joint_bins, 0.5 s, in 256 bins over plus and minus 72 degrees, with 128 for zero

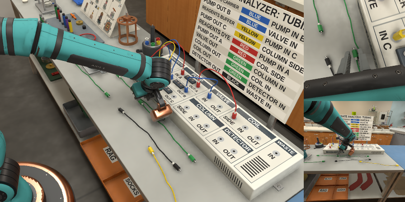R joints 26 4 112 33 76 63, 627 -142 41, 10 54 -84, 98 -18 0, 20. Camera 105 -848 769, 48 59 -65, 78 -63 0

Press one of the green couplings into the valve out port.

128 130 130 128 126 125 47
